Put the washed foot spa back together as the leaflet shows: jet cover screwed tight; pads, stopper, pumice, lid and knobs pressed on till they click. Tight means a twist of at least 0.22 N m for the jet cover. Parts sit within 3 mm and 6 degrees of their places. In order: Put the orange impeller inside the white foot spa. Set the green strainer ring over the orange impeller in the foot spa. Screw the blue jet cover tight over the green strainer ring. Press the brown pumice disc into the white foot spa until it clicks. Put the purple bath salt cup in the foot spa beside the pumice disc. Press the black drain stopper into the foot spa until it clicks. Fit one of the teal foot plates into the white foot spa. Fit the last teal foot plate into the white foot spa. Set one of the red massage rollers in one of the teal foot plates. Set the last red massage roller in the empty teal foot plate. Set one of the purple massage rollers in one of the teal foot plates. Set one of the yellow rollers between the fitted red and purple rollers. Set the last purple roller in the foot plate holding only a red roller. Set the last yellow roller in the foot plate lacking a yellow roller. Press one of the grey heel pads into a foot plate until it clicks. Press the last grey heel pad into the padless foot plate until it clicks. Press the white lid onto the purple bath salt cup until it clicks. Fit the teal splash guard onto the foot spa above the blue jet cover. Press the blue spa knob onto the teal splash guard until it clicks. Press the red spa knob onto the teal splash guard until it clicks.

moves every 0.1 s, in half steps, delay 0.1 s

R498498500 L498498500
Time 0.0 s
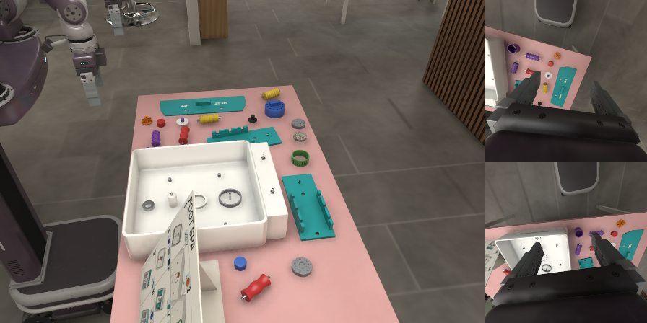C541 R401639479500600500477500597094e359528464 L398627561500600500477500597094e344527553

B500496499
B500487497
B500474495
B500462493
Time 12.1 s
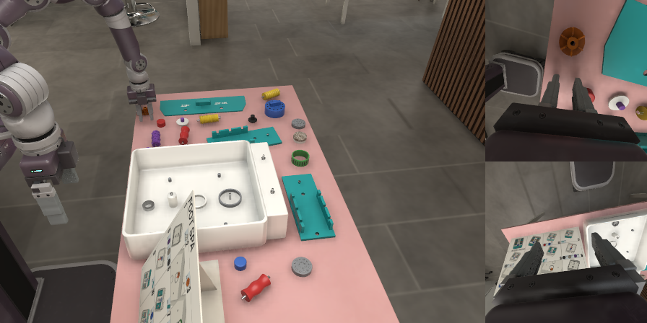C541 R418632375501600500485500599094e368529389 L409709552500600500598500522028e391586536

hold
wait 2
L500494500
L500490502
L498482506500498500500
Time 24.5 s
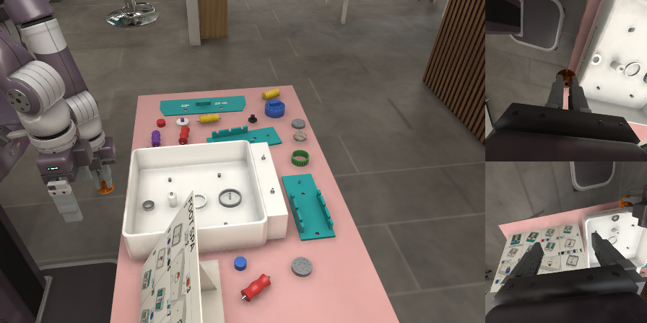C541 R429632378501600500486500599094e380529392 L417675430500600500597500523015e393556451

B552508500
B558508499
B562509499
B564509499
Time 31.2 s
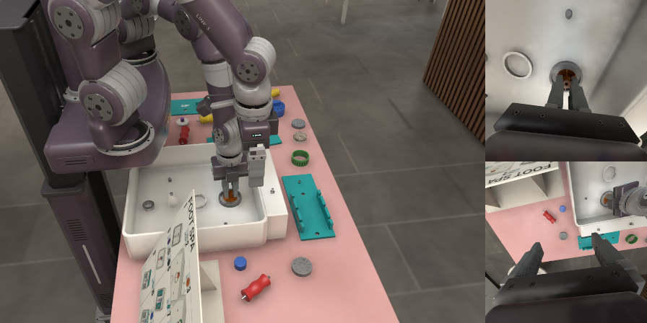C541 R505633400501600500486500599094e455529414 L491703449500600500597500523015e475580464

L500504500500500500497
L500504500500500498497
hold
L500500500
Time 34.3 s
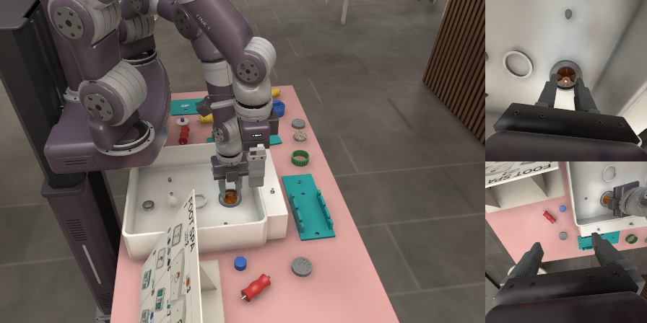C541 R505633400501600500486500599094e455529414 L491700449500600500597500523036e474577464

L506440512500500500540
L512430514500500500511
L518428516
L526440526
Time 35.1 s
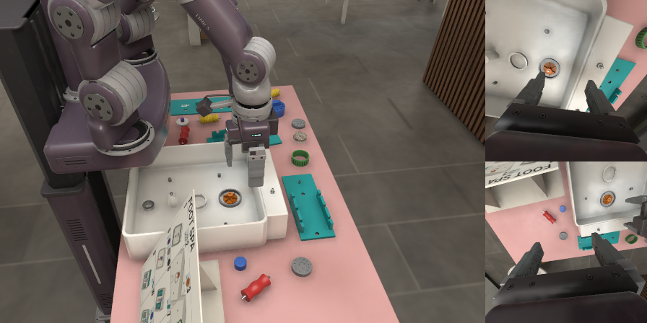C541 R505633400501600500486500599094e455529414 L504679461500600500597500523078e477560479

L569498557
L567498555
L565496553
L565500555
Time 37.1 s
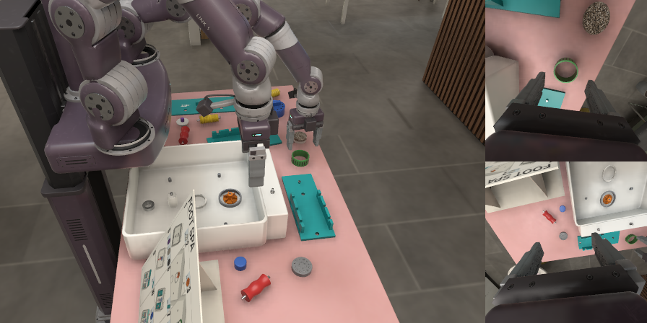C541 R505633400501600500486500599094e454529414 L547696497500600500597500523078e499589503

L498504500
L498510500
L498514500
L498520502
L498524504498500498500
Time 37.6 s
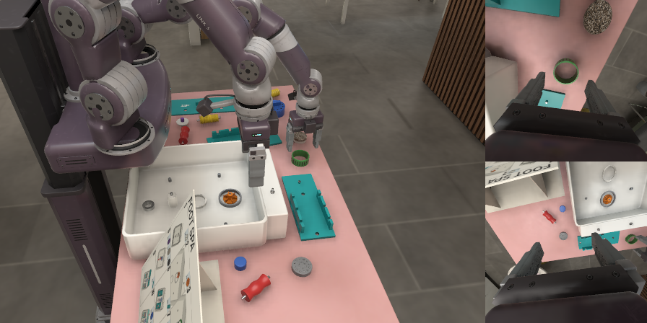C541 R505633400501600500486500599094e455529414 L547699497500600500597500523078e499592503

L498528504
L498530502
L498532500
L498528500
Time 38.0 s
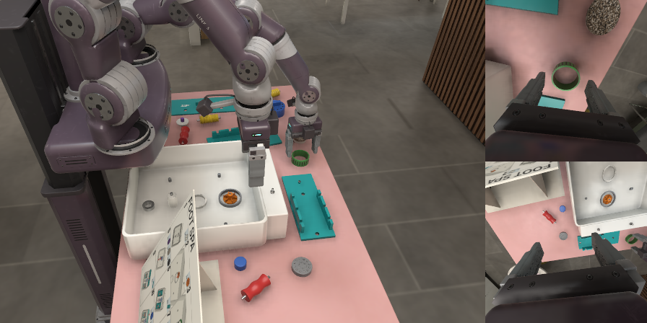C541 R505632400501600500486500599094e454529414 L547705498501600499597500523078e500596504

L498524502
L498516500
L498510500
hold
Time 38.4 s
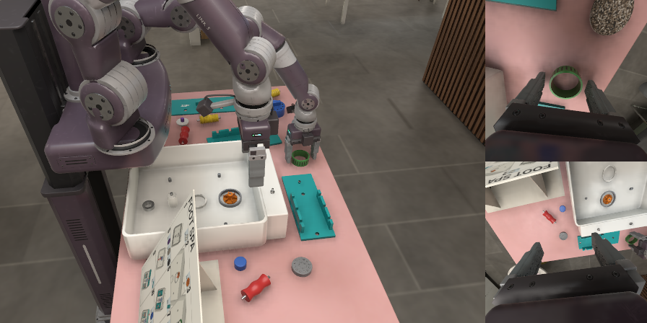C541 R505633400501600500486500599094e454529414 L547711498501600499597500523078e500602504

hold
L498498500
hold
L498498500500500500497
L498498500500500500497
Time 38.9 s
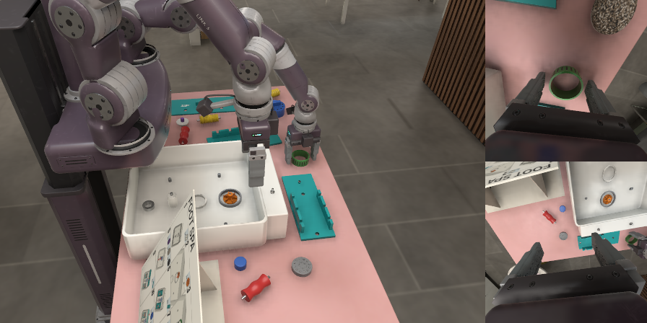C541 R505633400501600500486500599094e455529414 L547711497501600499597499523075e500602504

L498498502500500500497
hold
L498498502500500500497
L498498500
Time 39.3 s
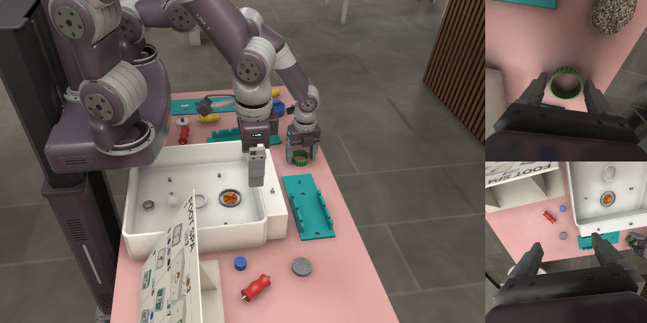C541 R505633400501600500486500599094e455529414 L547711498501600499597500523069e500602504

L498498500500500500497
hold
L498498500500500500497
hold
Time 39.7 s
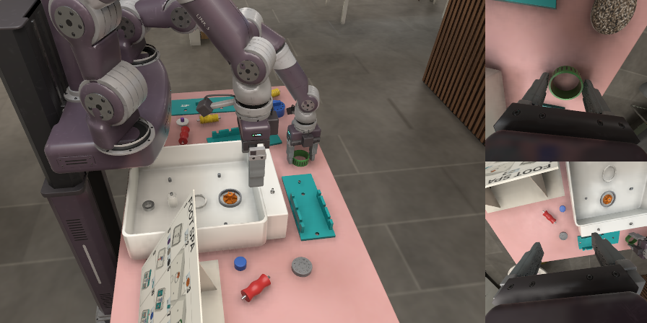C541 R505633400501600500486500599094e455529414 L547711497500600499597500523062e500602504

L498498502500500500497
hold
L498498502500500500497
hold
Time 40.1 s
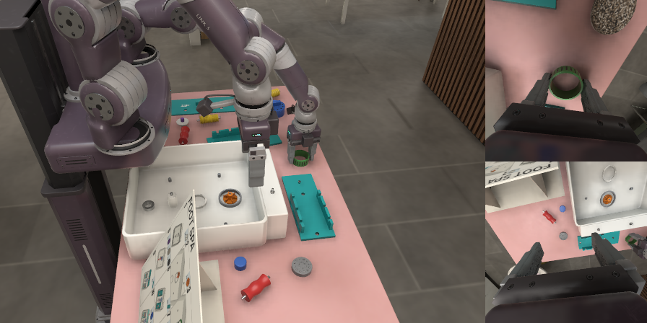C541 R505633400501600500486500599094e455529414 L547711498500600500597500523057e500603504

L498500500500500500497
hold
L496500500500500500497
L496500500500500500497
L498500502500500500497
L498500502500500500497
L498498502500500500497
L498498500500500500497
L498500500500500500497
L498498500500500500497
L498490502500500500497
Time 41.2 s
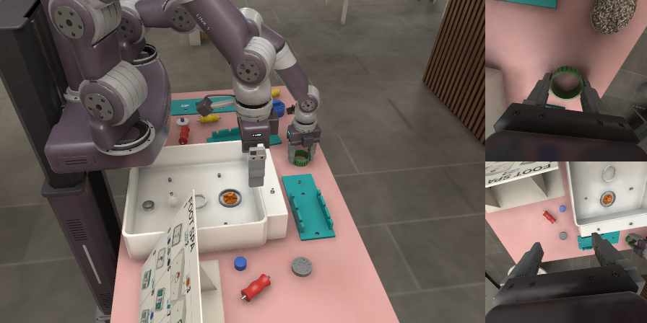C541 R505633400501600500486500599094e455529414 L547711497500600500597500523057e500603503

L498478502500500498497
L500456502500500498497
L500438502500500500497
L498424502
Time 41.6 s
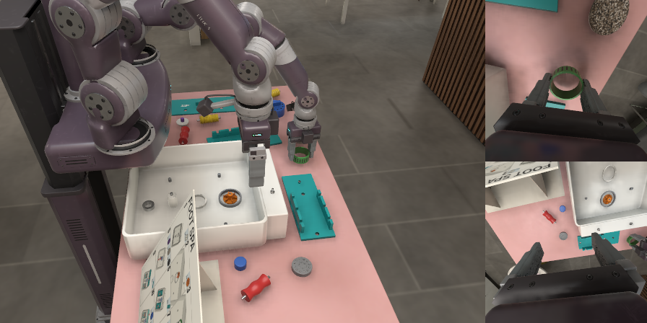C541 R505633400501600500486500599094e455529414 L547705498501600500597499523057e499594504

L494416500
L486418494
L476426486500500502497
L466434475500500502497
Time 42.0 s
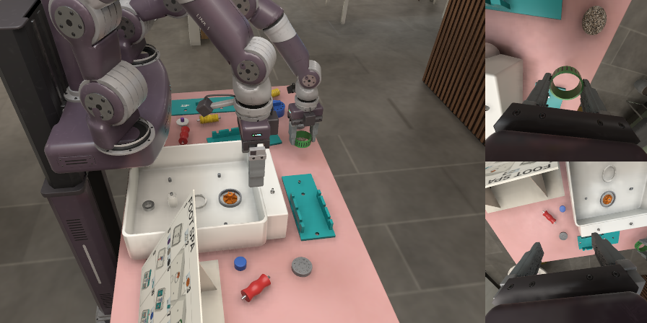C541 R505633400501600500486500599094e455529414 L545687497502600500597499523057e496578503

L459440465500500502497
L449452455500500502497
L439468449500502502497
L435484447500502502497
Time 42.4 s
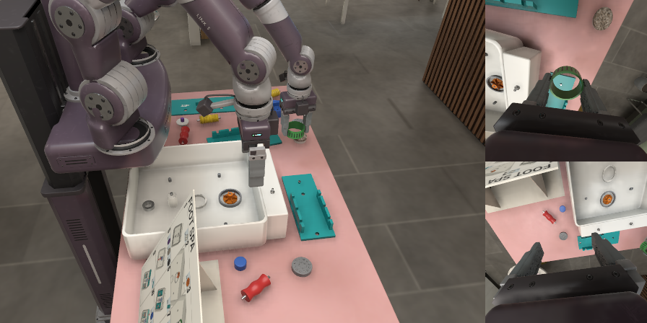C541 R505633400500600500486500599094e455529414 L535676488501600500597499523057e489565497

L433496445498500502500
L431500445498500500497
L429500445500500500497
L431498443500500502497
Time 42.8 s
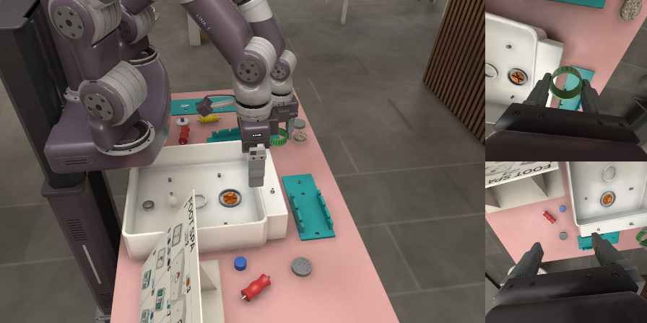C541 R505633400500600500486500599094e455529414 L521675476502600500597499522057e482560489

L431498441498500502497
L433498441498500502497
L435500439500500502497
L435504445500500502497
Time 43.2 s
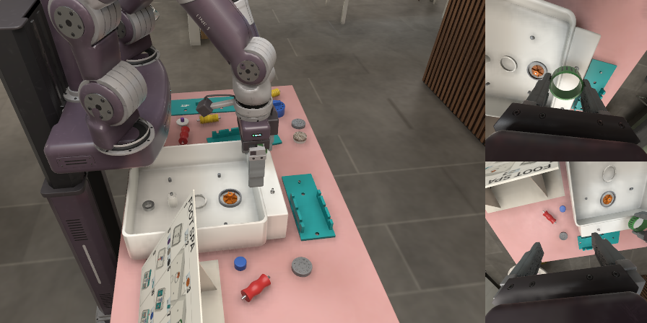C541 R505633400501600500486500599094e455529414 L506675463501600500597499523057e474558480

L437508453498500500497
L449518461
L459530467
L470544477500502502500
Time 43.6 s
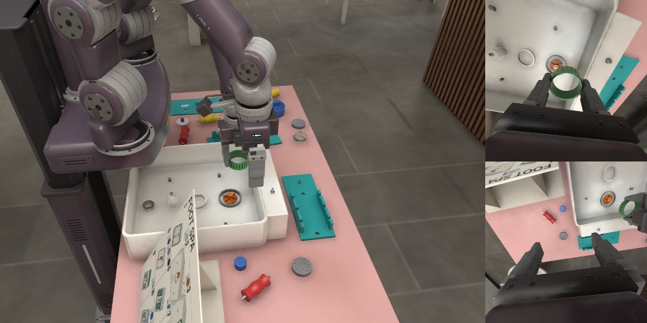C541 R505633400501600500486500599094e455529414 L494678453501600500597499523057e470560472

L482552484
L490552490
L492548494
L494540498
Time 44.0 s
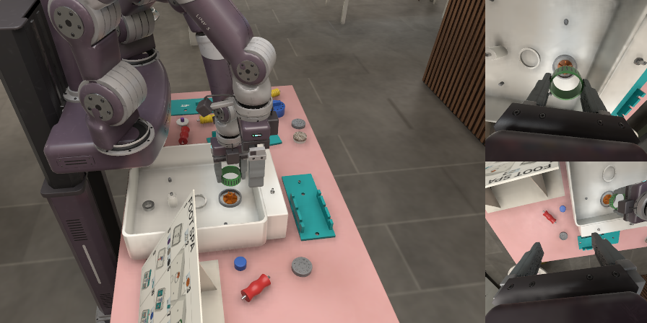C541 R505633400501600500486500599094e455529414 L491690449500600500598500522057e471569467

L496534500
L498532502
L498532502
L498528502
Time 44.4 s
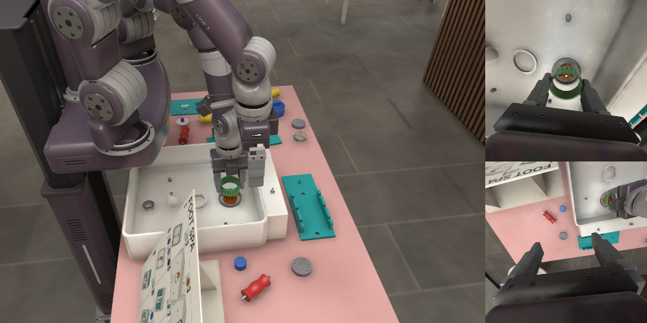C541 R505633400501600500486500599094e455529414 L490698449500600500598500522057e473576465

L496522504
L496516502
L498510502
L498504502
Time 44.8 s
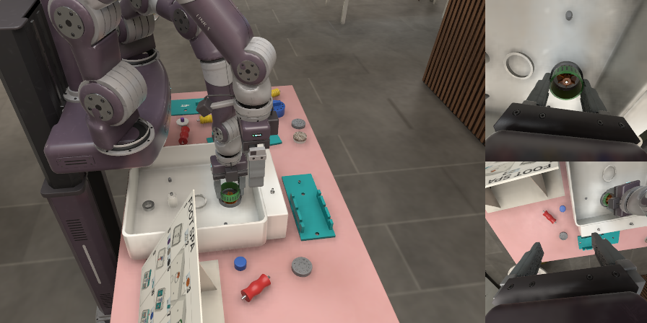C541 R505633400501600500486500599094e455529414 L490703449500600500598500522057e474580464

L498500502
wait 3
L500498502
hold
L498500500
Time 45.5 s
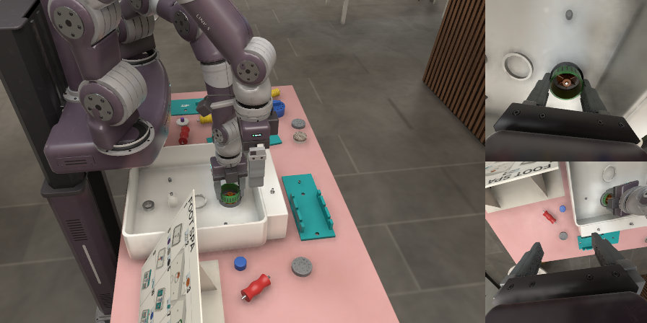C541 R505633400501600500486500599094e455529414 L490704449500600500598500522057e474580464

L498500500
hold
L498500502
L498502502
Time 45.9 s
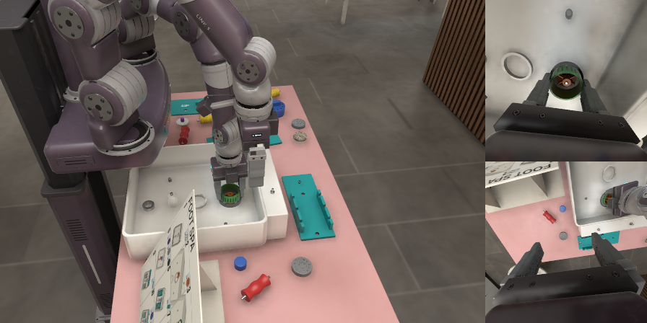C541 R505633400501600500486500599094e455529414 L490704449500600500598500522057e474580464

hold
hold
L500500500
L500502502
L498502502
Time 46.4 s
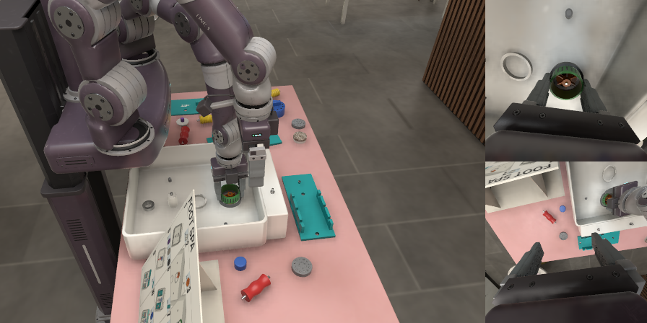C541 R505633400501600500486500599094e455529414 L491704449500600500598500522057e474581464

L498502502
L498502502
L498502502
L498502502
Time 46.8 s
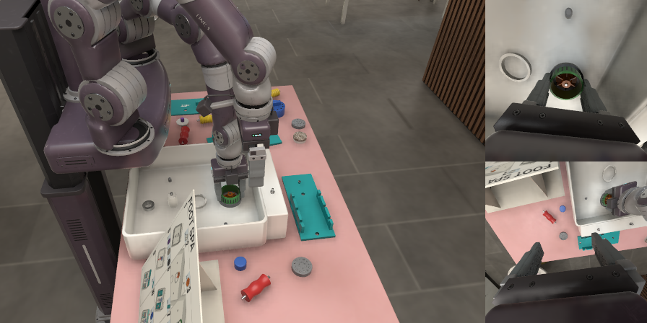C541 R505633400501600500486500599094e455529414 L491705449500600500598500522057e474582464

L498502502
L498502502
L498502502500500500497
L498498502500500500497
L498498502500500500497
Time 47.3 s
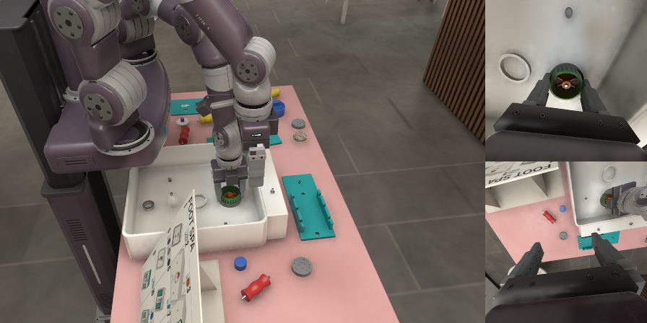C541 R505633400501600500486500599094e455529414 L491706449500600500598500522057e475582464

hold
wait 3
L498498502500500500517
hold
hold
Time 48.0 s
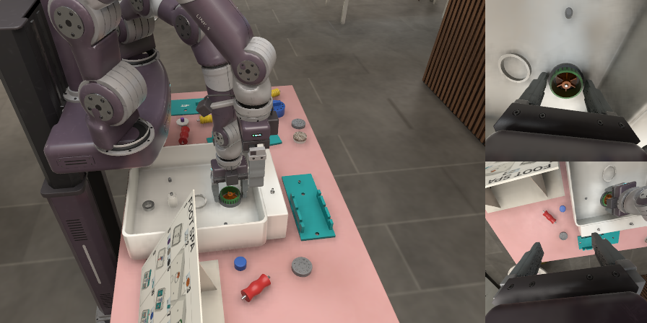C541 R505633400501600500486500599094e455529414 L490706449500600500598500522074e475582464

hold
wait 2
L496492500
L496484500
L498472502500498498500
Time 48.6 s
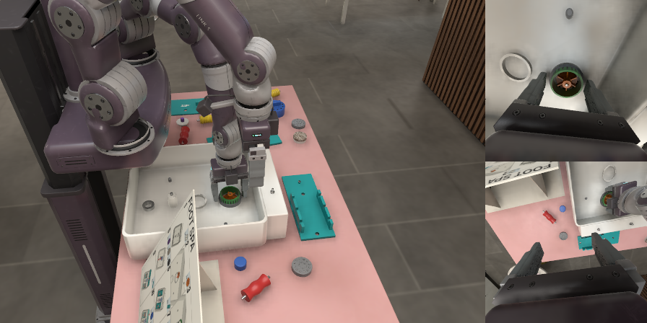C541 R505633400501600500486500599094e455529414 L490704449500600500598500522074e474581464

L498458506500498500497
L498440512500496500500
L500428518500492500497
L504426526500488500497
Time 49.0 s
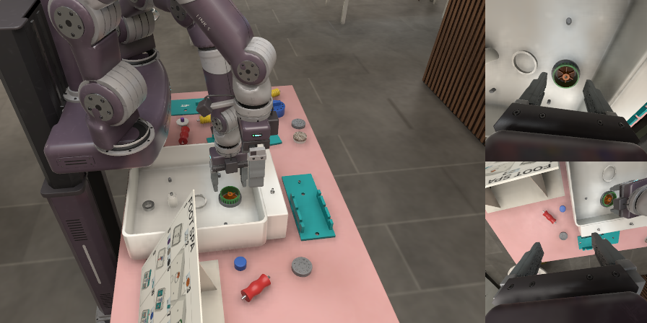C541 R505633400501600500486500599094e455529414 L490694451501600499597499525069e472573466

L509428536500484500497
L515446550502480502497
L519466566502474502497
L525482580500470500497
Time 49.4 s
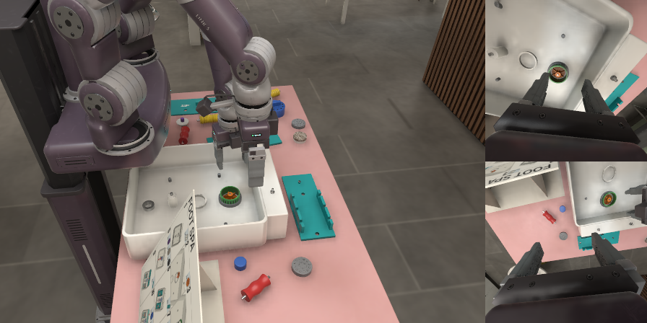C541 R505633400501600500486500599094e455529414 L494680462501600499592500540063e471558478

L530492591500466500497
L532498593502466500497
L530500589502468500497
L529498587502466500497
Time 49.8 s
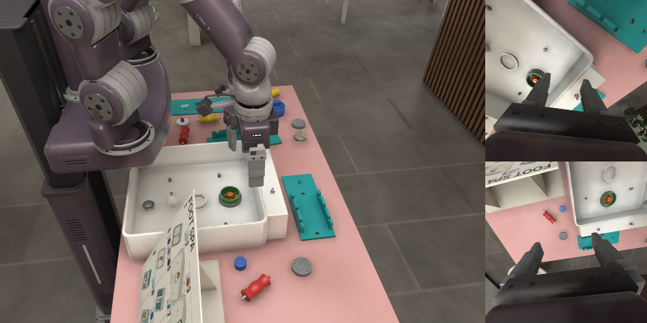C541 R505633400501600500486500599094e455529414 L501679481500600499578500562057e477557491

L527496584502466500497
L527496584502466498497
L527496586502466498497
L528498589502466500497
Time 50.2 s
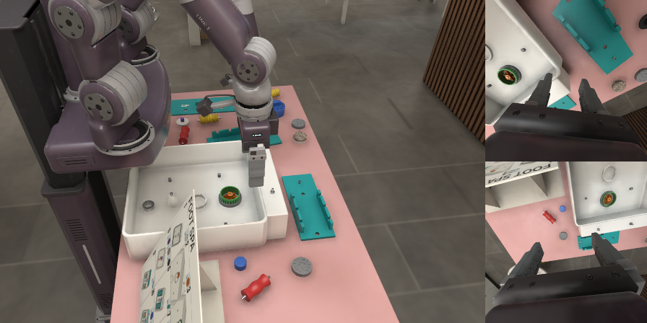C541 R505633400501600500486500599094e455529414 L507678500501600499560500580051e481556504

L528502589502466500497
L526504588502466500497
L524502590502466500497
L524502590502466498497
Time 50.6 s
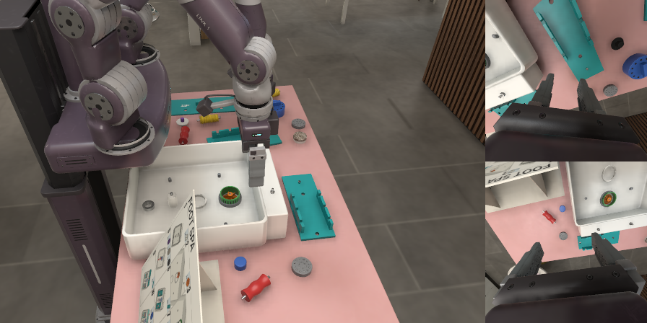C541 R505633400501600500486500599094e455529414 L512679517500600499540501592045e483558514

L526502590502466498497
L526502590502466500496
L528498593502466500500
L528498593502466500500
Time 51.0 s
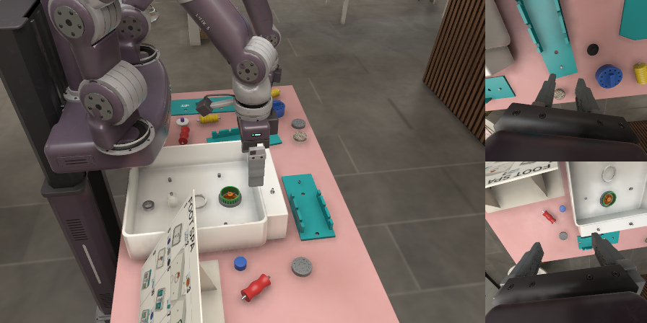C541 R505632400501600500486500599094e455529414 L519679539500600500512500599040e485562530

L528498589502468500500
L527504580502470498500
L525512572502474498500
L519522556502480500500
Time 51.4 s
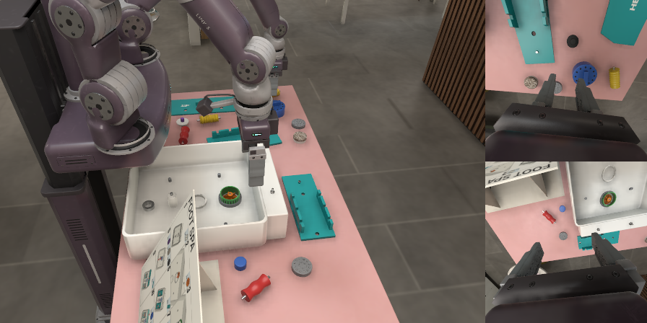C541 R505632400501600500486500599094e455529414 L525680557500600500489500599040e486568540

L513530544502486500500
L509536536502490498500
L507538530502492498500
L508536526502492498500
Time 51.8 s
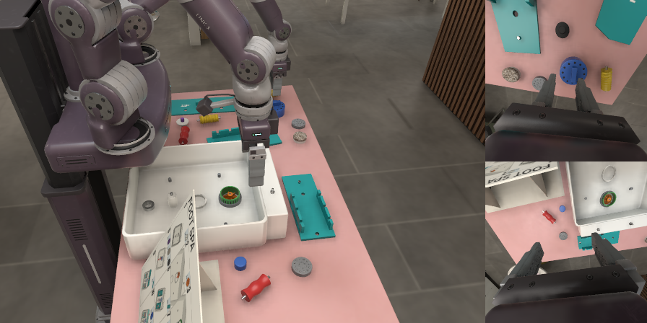C541 R505632400501600500486500599094e455529414 L528687564500600500481500598040e487575544

L506532520502494498500
L502522514
L500512508500498500500
L498504504
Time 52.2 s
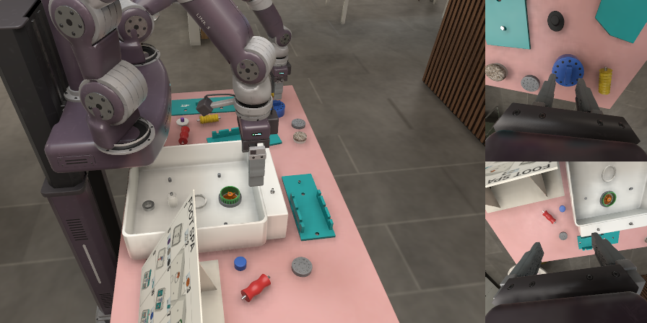C541 R505632400501600500486500599094e455529414 L529694569500600500477500597040e489583548

hold
hold
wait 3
L498498496
hold
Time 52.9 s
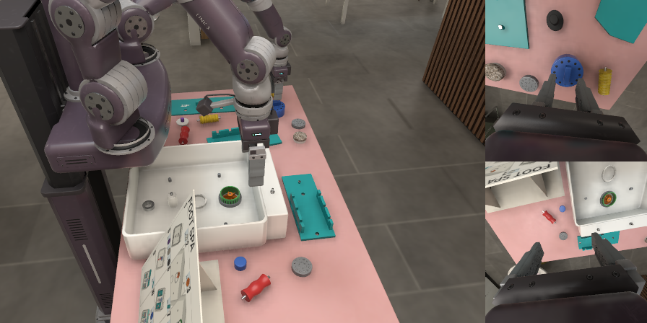C541 R505632400501600500486500599094e455529414 L529694569500600500477500597040e489583548

hold
hold
L498502500
L498508500500498500497
L498514502500496500500
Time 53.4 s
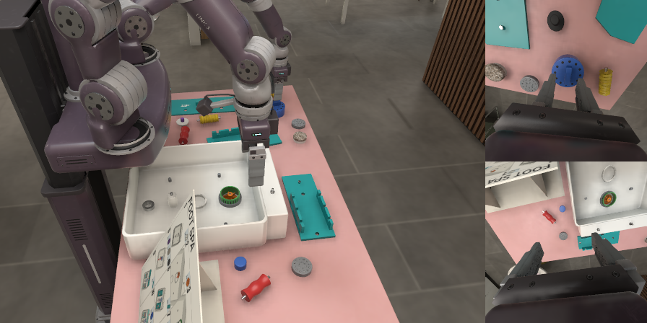C541 R505632400501600500486500599094e455529414 L529694568500600500477500597038e489584548

L498520502500496498497
L500522500500494498500
L500524500500494500496
L500522504500496500500
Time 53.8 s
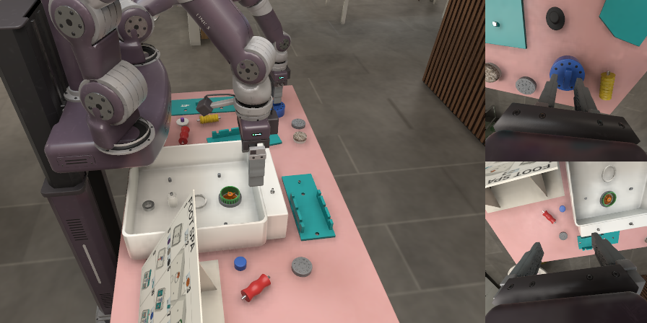C541 R505632400501600500486500599094e455529414 L529699569500600500474500596034e490587548

L498522504
L498516500
L500510498
L500506498
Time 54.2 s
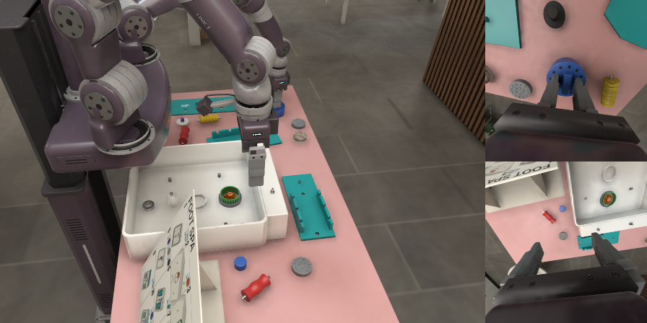C541 R505632400501600500486500599094e455529414 L529704569500600500472500596030e490593549

L498504498
hold
L498500498500498500500
hold
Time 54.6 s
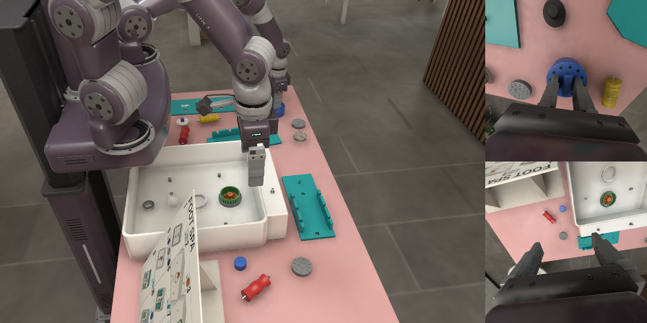C541 R505632400501600500486500599094e455529414 L529705569500600500472500596030e490593549

hold
L498500500500500500470
hold
hold
hold
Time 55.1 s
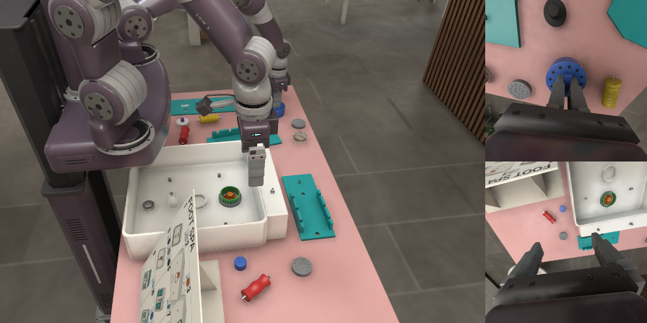C541 R505632400501600500486500599094e455529414 L529705569500600500471500596013e490593549

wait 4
L496496500
L496488500
L500474500
L500462498
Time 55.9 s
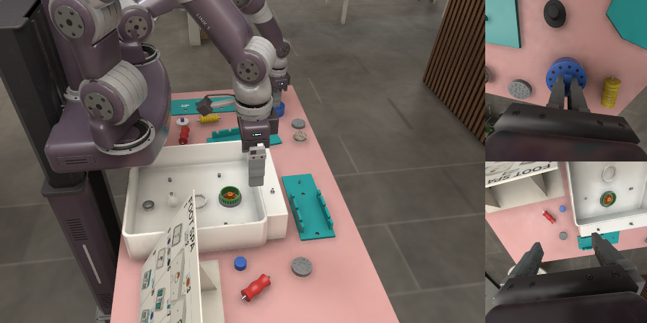C541 R505632400501600500486500599094e455529414 L529703569500600500471500596013e490591549

L498452494500498500500
L494446488500494500500
L488440478500488500500
L483432470500482500500
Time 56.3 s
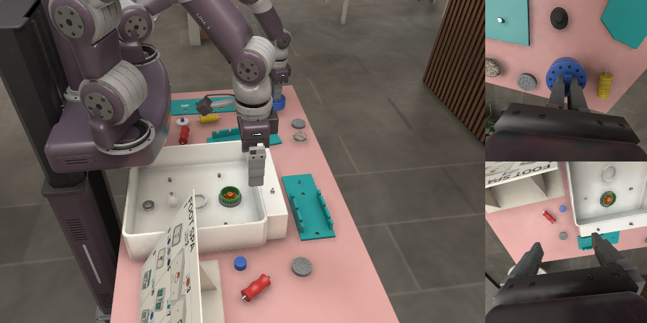C541 R505632400501600500486500599094e455529414 L529692568501600501468500595013e488579546

L481428462498478502500
L479434456498474502500
L477442452500472502500
L473452448498472502500
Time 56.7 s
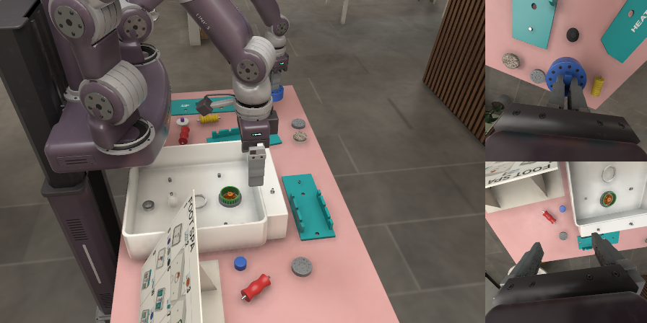C541 R505632400501600500486500599094e455529414 L524678559501600501451500587013e484565540

L471466443498470500500
L471478439500468500500
L469488437498466502500
L469496435498468502500
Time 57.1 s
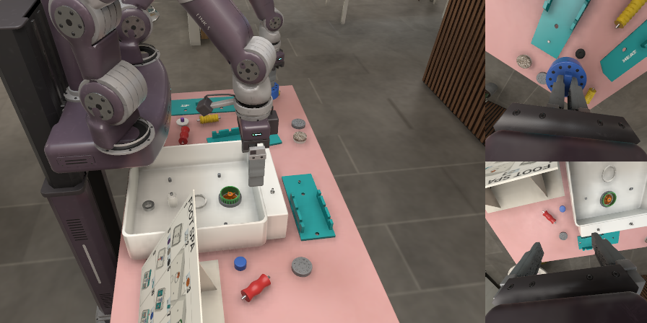C541 R505632400501600500486500599094e455529414 L518671546500600501432500574013e480556532

L467498433500468500500
L467494435500468500500
L467496435498466500500
L469498433498466500500
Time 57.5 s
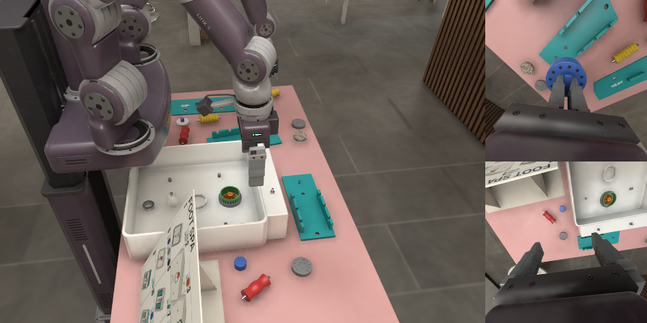C541 R505632400501600500486500599094e455529414 L512671532500600501416499554013e478552523

L469496433498468500500
L471494433498468500500
L469496433498468500500
L469498435498468500500
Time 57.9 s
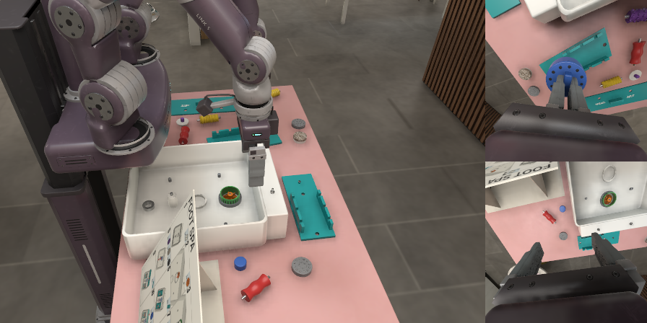C541 R505632400501600500486500599094e455529414 L505670517500600501405500531013e475549514

L469500435498468500500
L469500431498468500500
L471500431498468500500
L473502430498468500500
